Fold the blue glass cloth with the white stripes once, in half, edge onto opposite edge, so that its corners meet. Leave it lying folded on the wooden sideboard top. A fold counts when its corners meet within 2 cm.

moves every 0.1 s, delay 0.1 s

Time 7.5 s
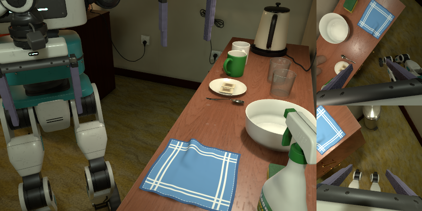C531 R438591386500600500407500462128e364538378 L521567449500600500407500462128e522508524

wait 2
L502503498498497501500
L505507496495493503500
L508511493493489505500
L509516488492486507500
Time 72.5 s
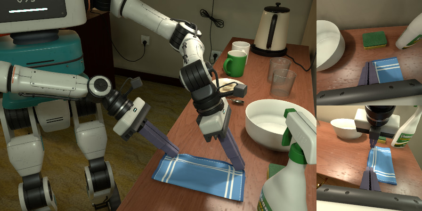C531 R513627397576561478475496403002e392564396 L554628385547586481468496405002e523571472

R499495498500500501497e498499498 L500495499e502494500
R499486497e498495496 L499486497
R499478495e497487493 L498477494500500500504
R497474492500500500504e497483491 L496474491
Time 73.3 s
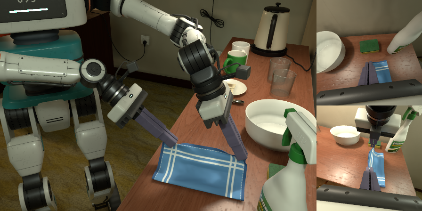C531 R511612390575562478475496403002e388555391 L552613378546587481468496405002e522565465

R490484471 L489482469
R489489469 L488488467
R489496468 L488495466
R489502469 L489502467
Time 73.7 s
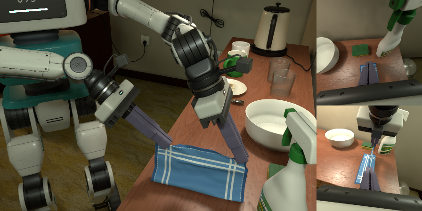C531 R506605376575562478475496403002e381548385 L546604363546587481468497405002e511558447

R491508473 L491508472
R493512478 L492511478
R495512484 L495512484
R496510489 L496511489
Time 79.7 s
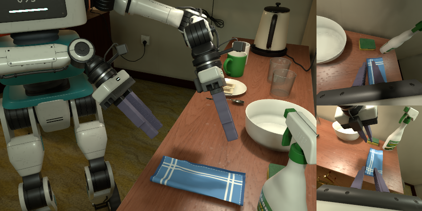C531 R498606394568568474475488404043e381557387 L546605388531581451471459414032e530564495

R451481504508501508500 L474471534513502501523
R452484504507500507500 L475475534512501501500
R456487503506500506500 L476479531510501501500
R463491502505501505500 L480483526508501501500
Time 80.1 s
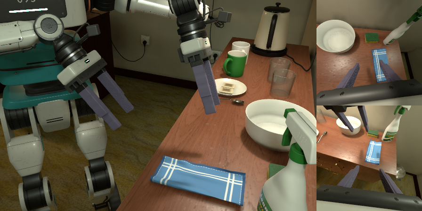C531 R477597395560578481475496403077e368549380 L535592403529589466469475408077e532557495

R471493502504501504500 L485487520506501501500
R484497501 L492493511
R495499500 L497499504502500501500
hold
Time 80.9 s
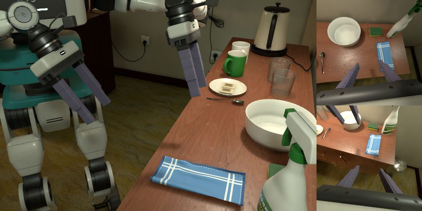C531 R465594396556582485474500403077e358546377 L528587412527593474468483407077e532555494

hold
hold
hold
hold
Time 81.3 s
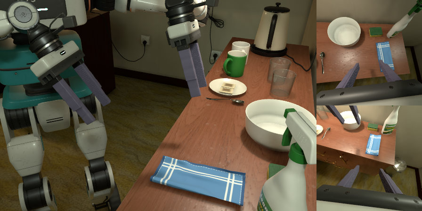C531 R465594396556582485474500403077e358546377 L528587412527593474468483407077e532555494

hold
hold
hold
hold
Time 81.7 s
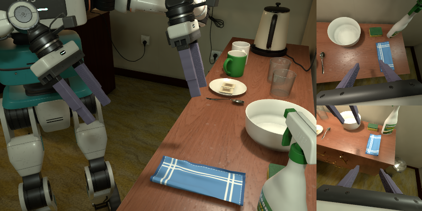C531 R465594396556582485474500403077e358546377 L528587412527593474468483407077e532555494

done
